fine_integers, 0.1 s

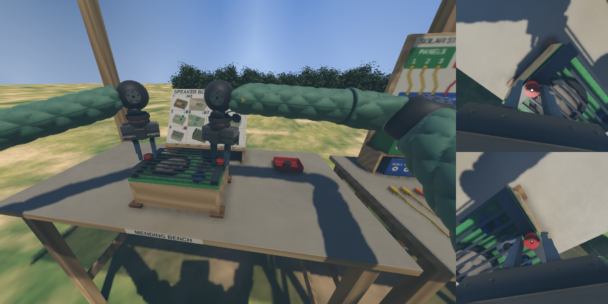R 614 65 148, 0 0 -100, -38 -92 0, 36. L 636 339 146, 0 0 -100, 45 -89 0, 36. Camera 153 10 397, 90 6 -42, 7 -100 0
61439,6514,14787,-30778,6158,-26,3615,63592,33897,14606,-30544,-7239,13,3619

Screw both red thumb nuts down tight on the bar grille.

61450,6538,14736,-31373,-1345,-3,3615,63623,33895,14569,-27953,-14309,-28,3619
